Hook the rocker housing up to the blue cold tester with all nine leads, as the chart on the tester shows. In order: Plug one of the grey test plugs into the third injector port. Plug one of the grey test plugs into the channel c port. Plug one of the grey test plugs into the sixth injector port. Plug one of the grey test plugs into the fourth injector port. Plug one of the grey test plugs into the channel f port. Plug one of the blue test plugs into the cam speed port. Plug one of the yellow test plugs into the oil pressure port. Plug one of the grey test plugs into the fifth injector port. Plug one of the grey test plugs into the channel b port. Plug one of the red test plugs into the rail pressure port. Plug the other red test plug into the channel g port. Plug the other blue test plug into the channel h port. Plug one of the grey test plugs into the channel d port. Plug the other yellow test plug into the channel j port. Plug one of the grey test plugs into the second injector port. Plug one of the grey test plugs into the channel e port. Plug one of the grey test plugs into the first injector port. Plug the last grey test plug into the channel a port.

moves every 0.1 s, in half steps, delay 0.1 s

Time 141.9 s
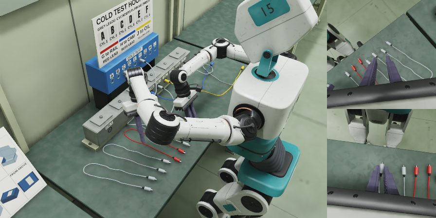C543 R544763507531591473436499423014e578696580 L487729450517593467410500456027e501659402

R540488551501536498500
R539488553501536498500
R537488552500536500500
R537490554500534500500
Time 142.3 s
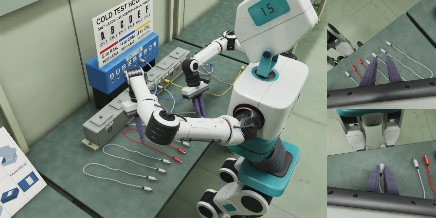C543 R551761517523591466419499441014e590695591 L487729450517593467410500455027e501659402

R538490554499534497500e585488545
R539490553499536497500
R540490551501536498500
R535492551500534500500
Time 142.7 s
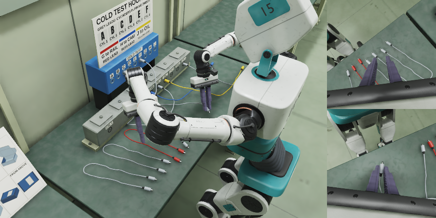C543 R560758529513591460406499466014e610693601 L487729450517593467410500455027e501659402

R531492551500534500500
R529492551501536498500
R527492550501536498500
R527494550500536500500
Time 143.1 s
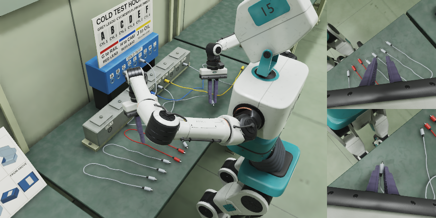C543 R568756541500591458400499496014e635692605 L487729450517593467410500455027e501659402

R527494550500534500500
R525494551500534500500
R525494551501536498500
R527494552501536498500
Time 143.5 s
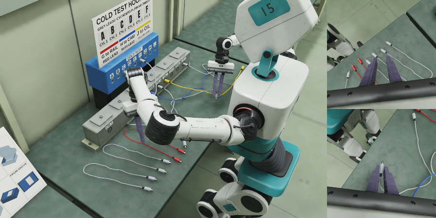C543 R573755553489591460403498523014e654691603 L487729450517593467410500455027e501659402

R527494552500536500500
R525494551500536500500
R527492550501536498500
R527494550501536498500
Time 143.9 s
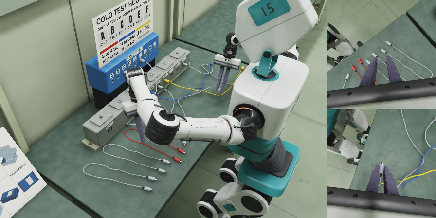C543 R578753563479591464411498546014e666690599 L487729450517593467410500455027e501659402

R527494550500534500500
R521494549500534500500
R512496546500536500500
R493496534501536498500
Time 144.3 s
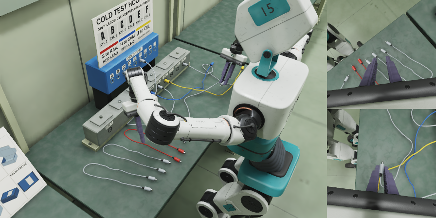C543 R584752574470591470427499569014e679688593 L487729450517593467410500455027e501659402

R476496523501536498500
R462498515500536500500
R452498511499536502500
R449496509502536501500
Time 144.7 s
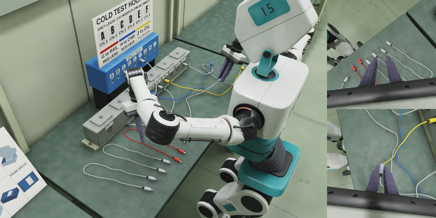C543 R580751580464591479449499586014e679688593 L487729450517593467410500456027e501659402

R452496511502536501500
R453496509499536502500
R453496509499536502500
R452496511500536500500
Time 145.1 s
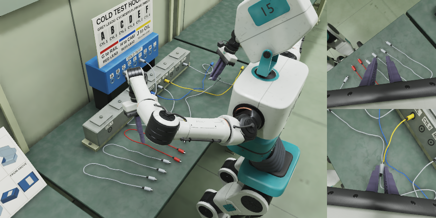C543 R569751582459591490474499597014e671689597 L487729450517593467410500456027e501659402

R453496509500538500500e448496522 Le500502500
R453496509500538500500e444492521
R453496509502536501500
R453498509500536500500
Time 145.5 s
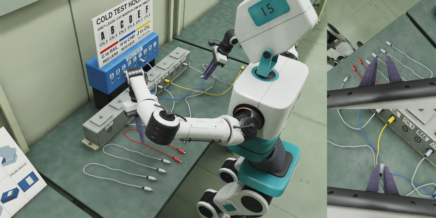C543 R559750584458591502503499600014e659689602 L487729450517593466410500456027e501659402

R452500511500536500500
R446506515500536500500
R441514519500536500500
R433524522500534500500
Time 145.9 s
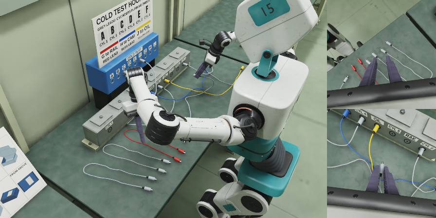C543 R548750587461591513530499595014e644689605 L487729450517593467410500456027e501659402

R425532526501532503500e415508498
R423534531501528503500
R426528535502522501500
R443520529
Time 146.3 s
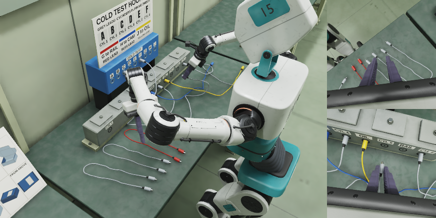C543 R532756593465591522552499585014e625691605 L487729450517593466410500456027e501660402

R463512522501502503500
R484506513
hold
R500498500500500500500
